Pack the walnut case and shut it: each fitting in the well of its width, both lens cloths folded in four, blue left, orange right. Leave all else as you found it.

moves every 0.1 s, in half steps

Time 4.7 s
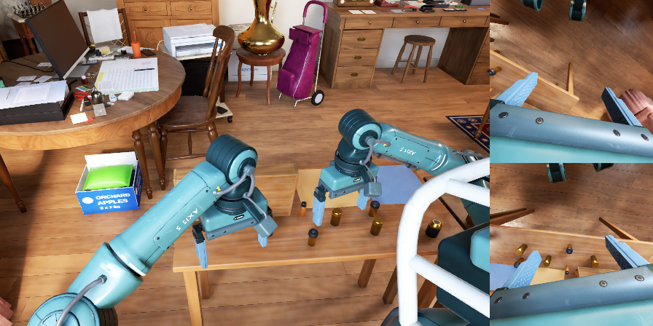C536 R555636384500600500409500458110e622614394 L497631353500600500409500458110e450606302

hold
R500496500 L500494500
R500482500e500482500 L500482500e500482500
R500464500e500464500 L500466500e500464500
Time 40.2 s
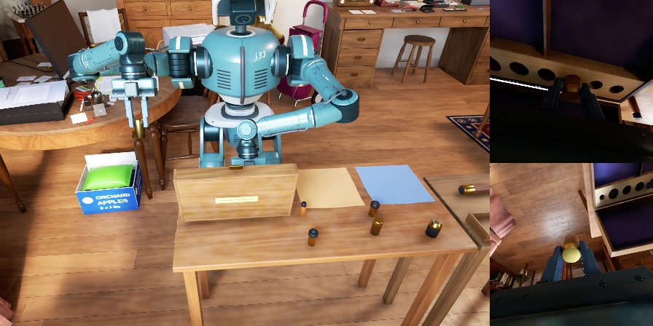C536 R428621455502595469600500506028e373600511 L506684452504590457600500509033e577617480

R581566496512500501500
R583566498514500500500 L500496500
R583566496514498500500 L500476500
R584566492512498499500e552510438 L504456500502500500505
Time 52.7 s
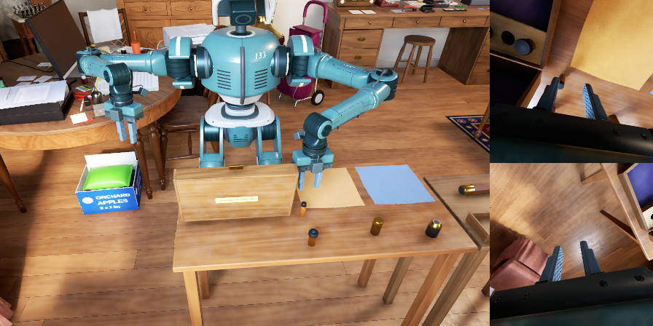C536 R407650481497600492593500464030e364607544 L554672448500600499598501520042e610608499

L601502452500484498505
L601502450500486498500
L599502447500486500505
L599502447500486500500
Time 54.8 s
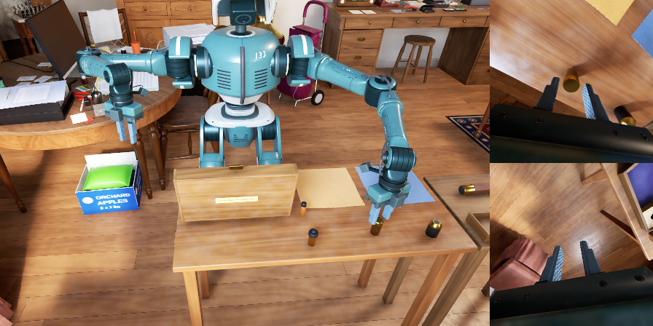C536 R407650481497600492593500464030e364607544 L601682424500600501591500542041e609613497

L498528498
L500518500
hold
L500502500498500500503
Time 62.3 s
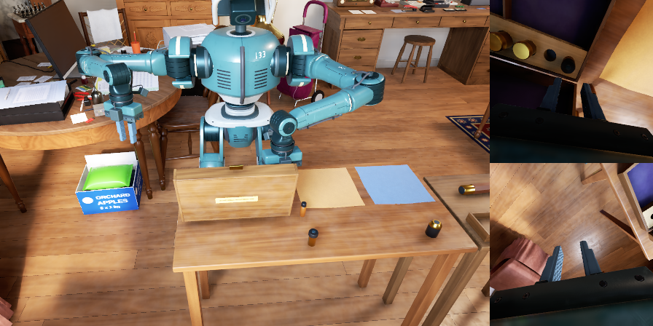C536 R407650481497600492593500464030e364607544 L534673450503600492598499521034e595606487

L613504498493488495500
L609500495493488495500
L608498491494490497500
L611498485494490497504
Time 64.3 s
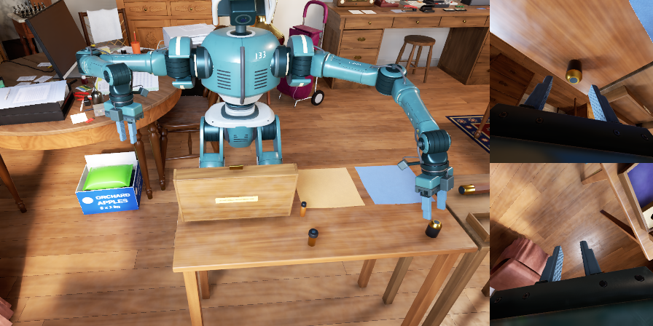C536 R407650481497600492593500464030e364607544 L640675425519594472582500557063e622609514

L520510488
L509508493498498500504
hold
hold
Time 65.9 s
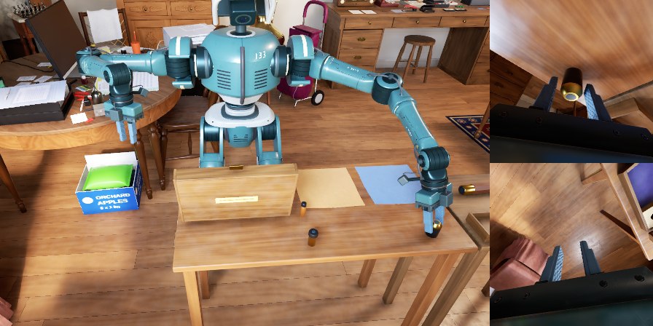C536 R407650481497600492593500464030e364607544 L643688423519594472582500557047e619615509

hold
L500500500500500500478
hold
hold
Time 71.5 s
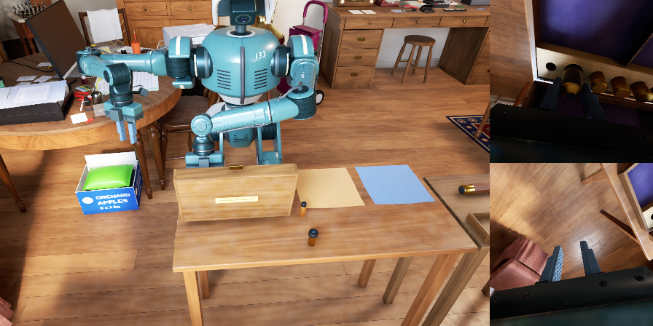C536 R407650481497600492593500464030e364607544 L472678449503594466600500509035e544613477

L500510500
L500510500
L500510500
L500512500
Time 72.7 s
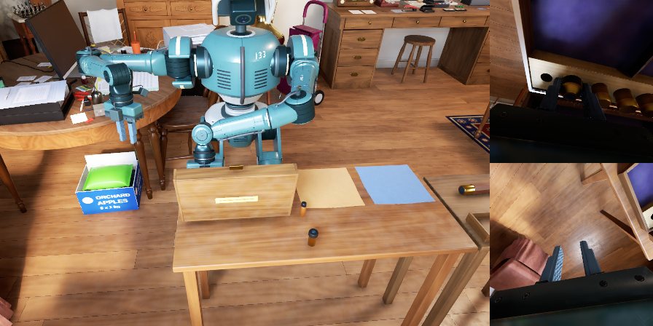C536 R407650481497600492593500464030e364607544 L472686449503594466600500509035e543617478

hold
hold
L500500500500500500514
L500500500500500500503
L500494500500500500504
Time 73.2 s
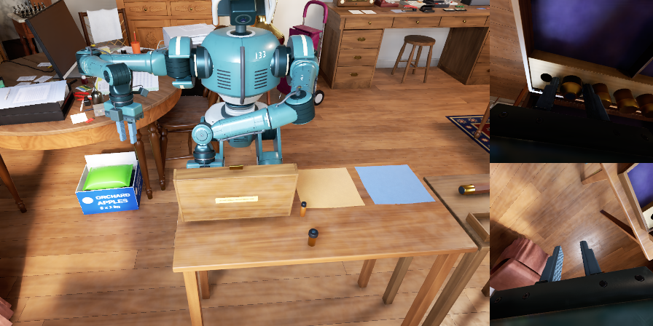C536 R407650481497600492593500464030e364607544 L472686449503594466600500509038e543617478

L502474502
L508454501500502500500
L532444502500506500500
L560448501500512498500
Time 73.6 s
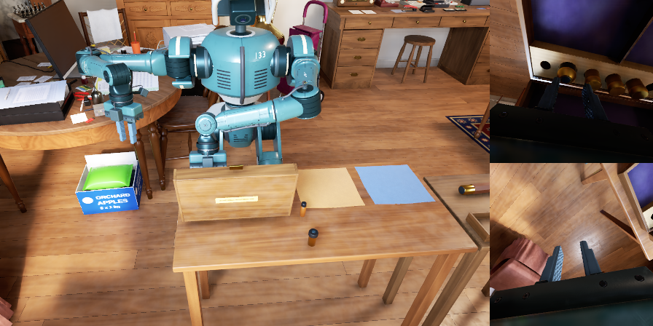C536 R407650481497600492593500464030e364607544 L477676449502594465600500506039e547612477

L586468502500516500500
L598490504500518500505
L606502505500520500500
L610504507502522498500
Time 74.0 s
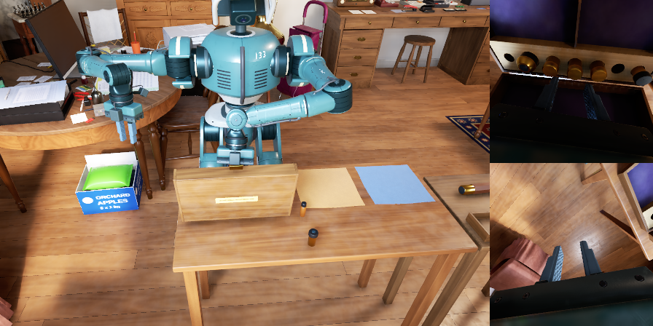C536 R407650481497600492593500464030e364607544 L498674450497594465600500491044e569608477

L610504505502522498497
L609502501500520500500
L609500495500520500500
L608498491500522498500
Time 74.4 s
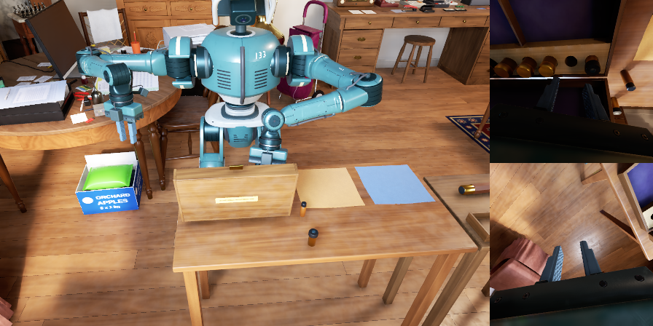C536 R407650481497600492593500464030e364607544 L518674450492594466597500478041e594606486

L607496485500522498500
L603496478500520500505
L594498475502518500500
L580500475500516500500
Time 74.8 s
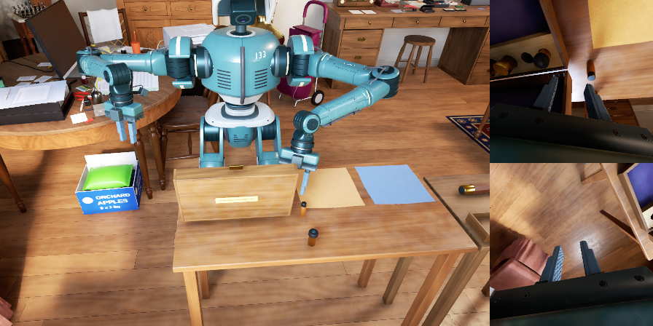C536 R407650481497600492593500464030e364607544 L542673445487594468592500462046e611606499

L555504478500512500500
L534508484500508498500
L515510490
L507510495
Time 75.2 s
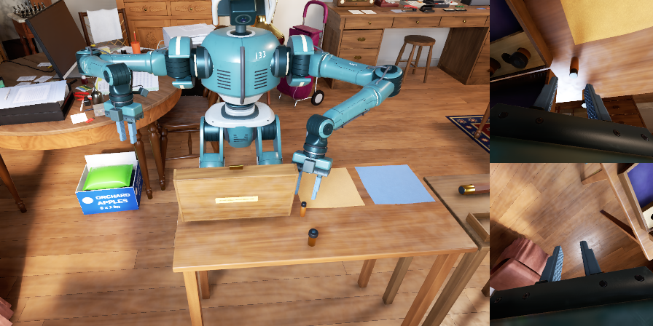C536 R407650481497600492593500464030e364607544 L548675442486594469590500457046e615606504

L502506498
hold
hold
L500516498500500500492
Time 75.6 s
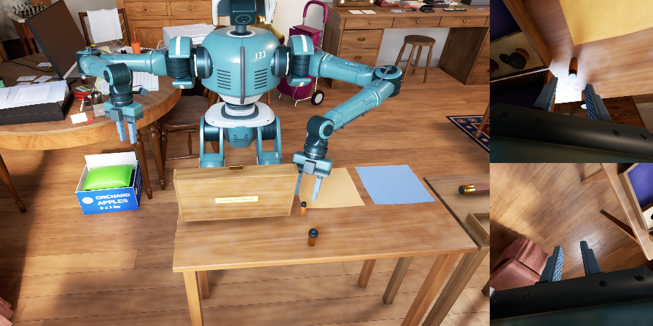C536 R407650481497600492593500464030e364607544 L548675442486594469590500457046e615607503

L502532498500500500486
L502542500
L500540500500500500493e495508493
L498532500e497508496
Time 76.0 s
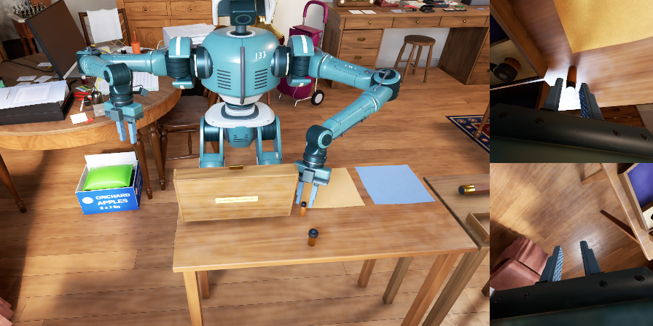C536 R407650481497600492593500464030e364607544 L549684442486594469590500457029e614609502

L498522500e498508498
L500516500
L500510498
L500506500
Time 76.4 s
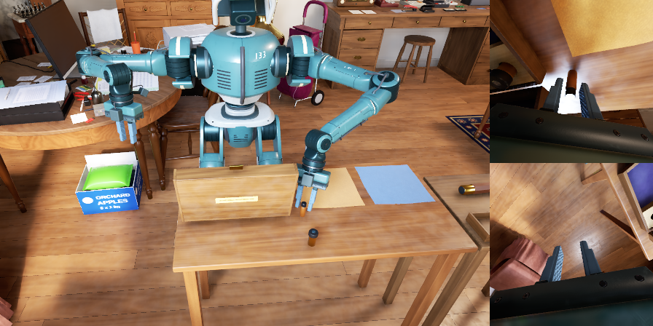C536 R407650481497600492593500464030e364607544 L548687442486594469590500457029e613611502

hold
hold
L500500500500500500481
hold
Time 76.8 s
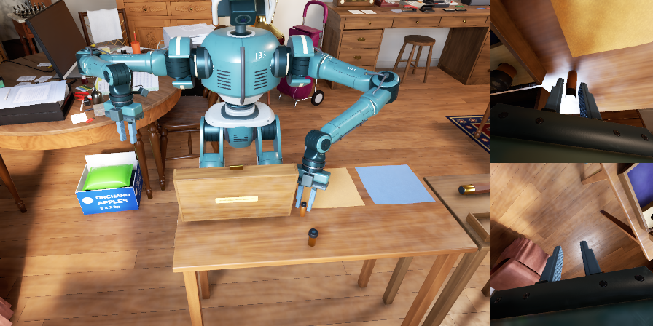C536 R407650481497600492593500464030e364607544 L548687442486594469590500457021e613611502

hold
hold
L500496500
L502476500
L502450498
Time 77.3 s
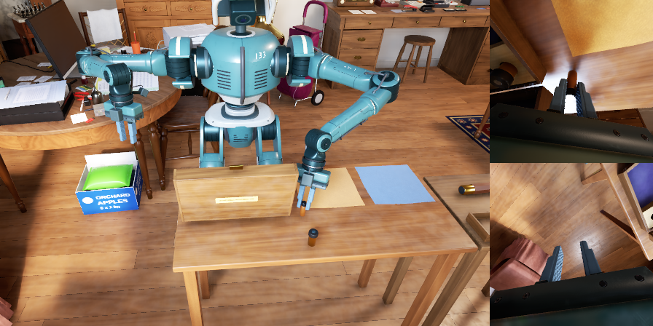C536 R407650481497600492593500464030e364607544 L548685442486594469590500457017e613610502

L497422506
L488410519500498500500
L465432542500496500500
L441466557500496500500
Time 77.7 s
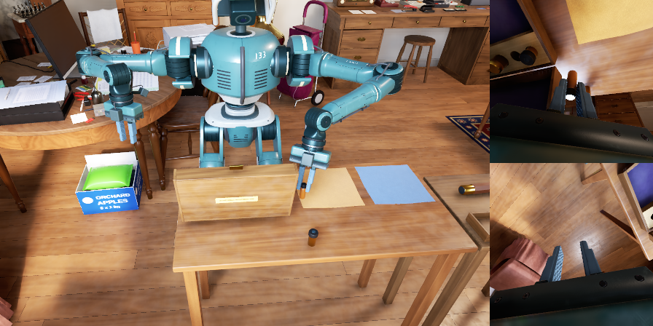C536 R407650481497600492593500464030e364607544 L545669446486594468591500459017e615604504

L414490546500494500500e459486457
L398498526502494500500
L390502507502494500500
L392502497500494502500
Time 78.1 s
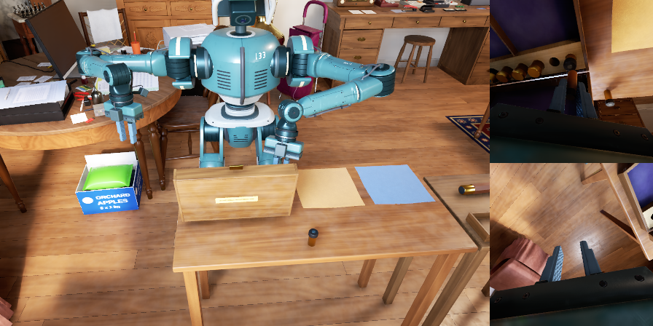C536 R407650481497600492593500464030e364607544 L525668453488594469593500463017e603602492

L390498491500494502500
L390498491500494500500
L388498493500494500500
L388498495498494502500
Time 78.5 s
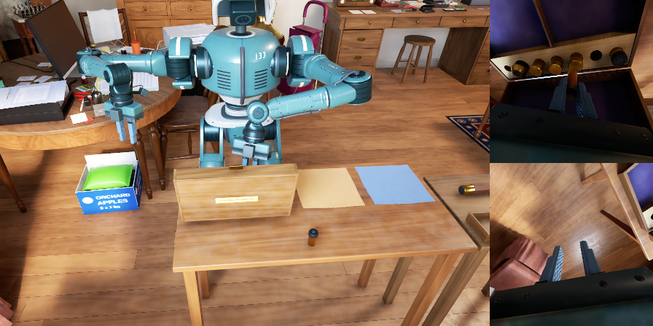C536 R407650481497600492593500464030e364607544 L502668451489594468594500467017e581603481

L390496495498494502500
L390496493500496500500
L390496491500496500500
L392500491500494502500
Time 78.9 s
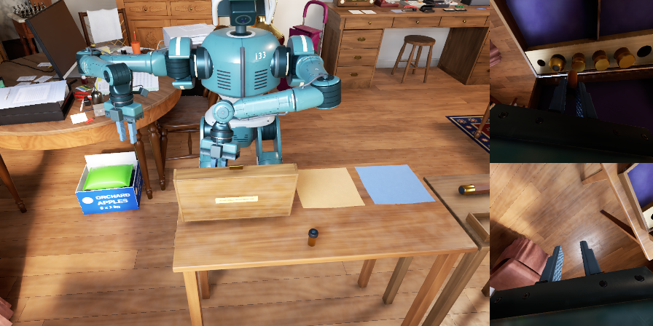C536 R407650481497600492593500464030e364607544 L478667450490594468596500471017e557604476

L404510490
L425522491498496500500
L454530494
L480534498
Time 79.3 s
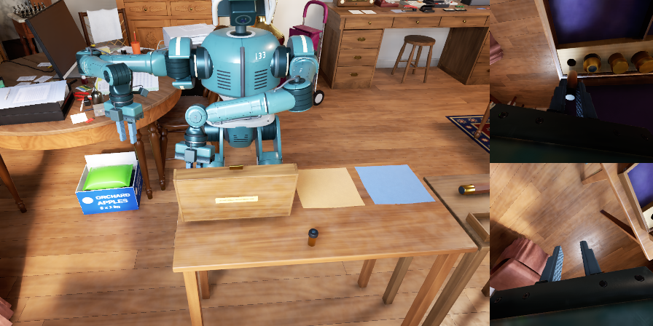C536 R407650481497600492593500464030e364607544 L462671449492594467597499474017e540607478

L496528500500500502500
L500518500
L502510500
hold
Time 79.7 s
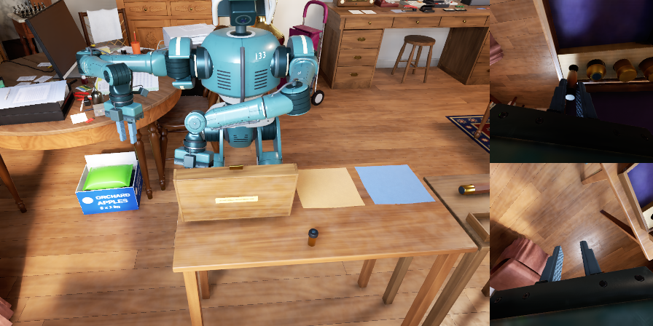C536 R407650481497600492593500464030e364607544 L461675449491594467597500474017e539610478

hold
hold
L500502500
L500506498
L500512498
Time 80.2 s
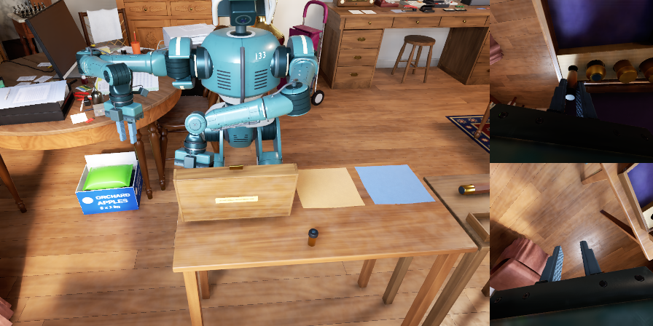C536 R407650481497600492593500464030e364607544 L462676448491594467597500474017e539610478

L502512498
L500512500
L500512500
L500512500
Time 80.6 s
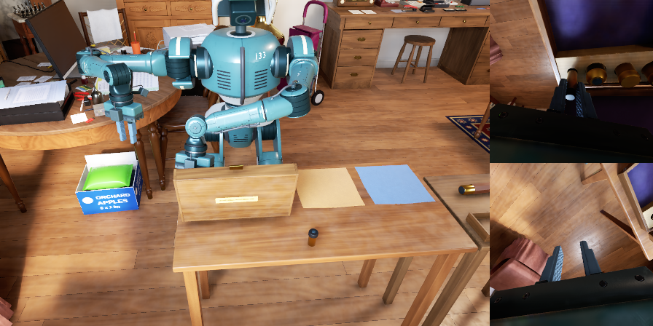C536 R407650481497600492593500464030e364607544 L462679448491594467597500474017e539612478

L500512500
L500512500
L500512500
L500512500
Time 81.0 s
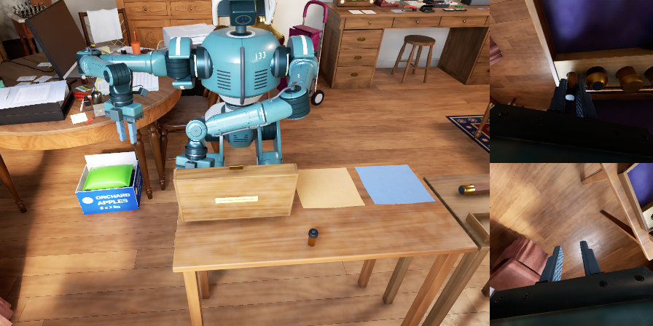C536 R407650481497600492593500464030e364607544 L462681448491594467597500474017e539613478

L500512500
L500512500
L500512500
L500512500
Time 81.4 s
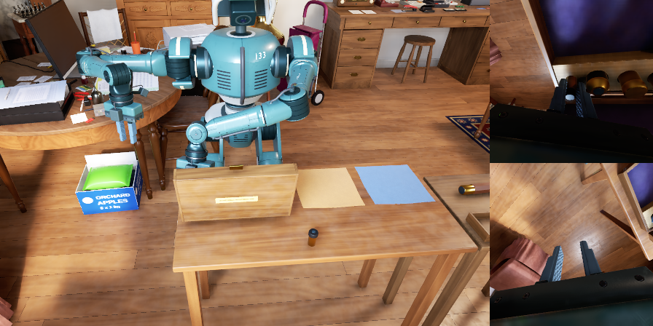C536 R407650481497600492593500464030e364607544 L462684448491594467597500474017e539614478

L500512498
hold
hold
L500502500500500500515
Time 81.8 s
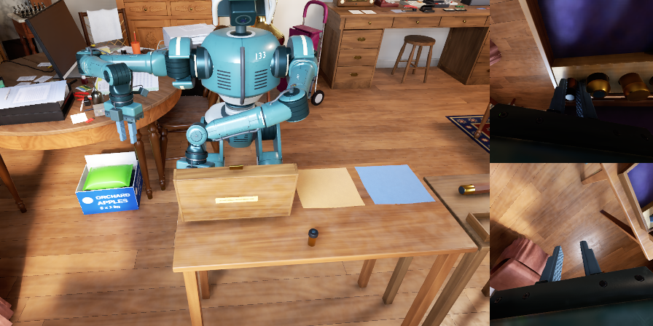C536 R407650481497600492593500464030e364607544 L462685448491594467597500474017e538615478

L500502500500500500504
L500498500
L502480500500500500493
L504458502500500500500
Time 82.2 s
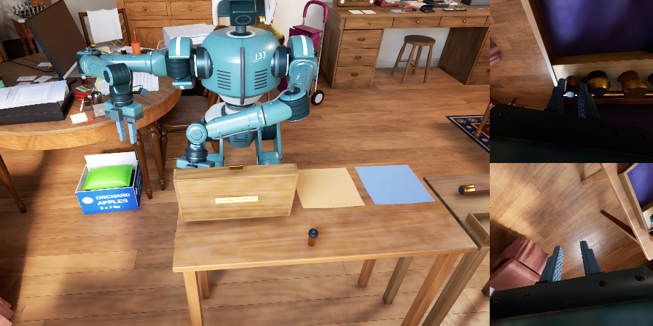C536 R407650481497600492593500464030e364607544 L462684448491594467597500474022e539614478

L526446503502500498500
L554446504504498498500
L585464500506496499500
L601484498508496499504
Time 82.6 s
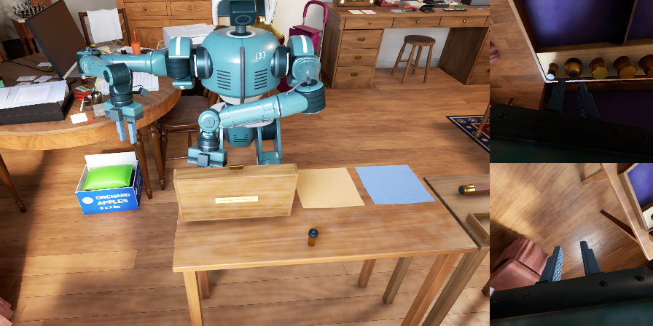C536 R407650481497600492593500464030e364607544 L475673449492595470597500476025e550608476

L609498499508496499500
L611502501508496499500
L610502503508496497500
L608500503510496497500
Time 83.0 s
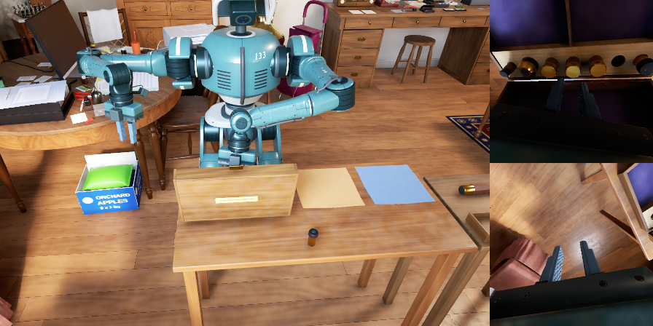C536 R407650481497600492593500464030e364607544 L498673449494597475598501478026e571606478

L609498501510496497500
L609500499508496497503
L609500499508496497500
L609500497508496499495
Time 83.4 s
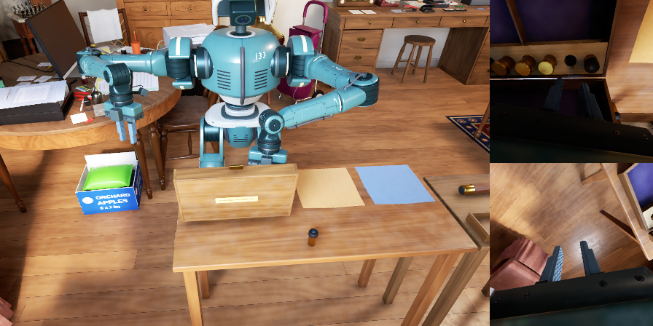C536 R407650481497600492593500464030e364607544 L521673448495598481598501481028e590605484

L609498497508494499500
L607498497508496497500
L606500491510496497500e555494543
L603502480510494497510e544492538
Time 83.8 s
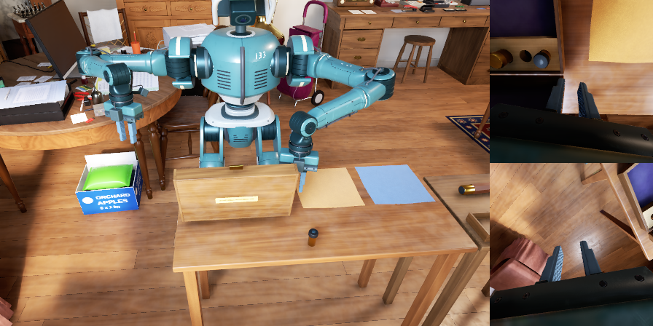C536 R407650481497600492593500464030e364607544 L541673447497599486599501484024e605605494

L584502456510494497500
L557500430512494497515
L523500408510494497500
L498502399508496497512
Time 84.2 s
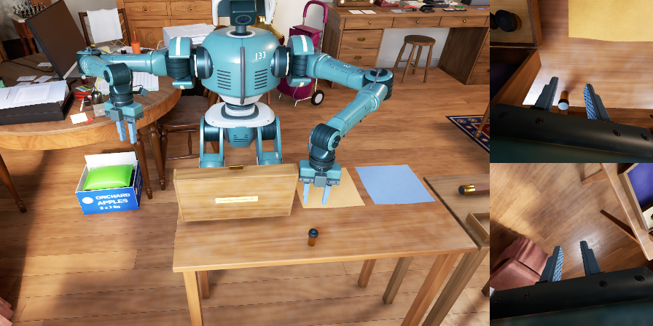C536 R407650481497600492593500464030e364607544 L554673431499600495599501489049e603605493

L487504404508496497500
L484504413506496499500
L488508436504498498500
L491510461
